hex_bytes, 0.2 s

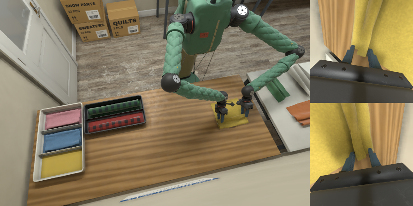R 544 1240 441, 14 79 -60, 17 -62 -77, 40. L 750 1237 487, 14 79 -60, -18 61 77, 40. Base. Camera 1272, 1 90 43, 100 -1 0

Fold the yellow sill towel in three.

80382577F8987FD7FEAC88087E577C77A7F380BAD0800800800
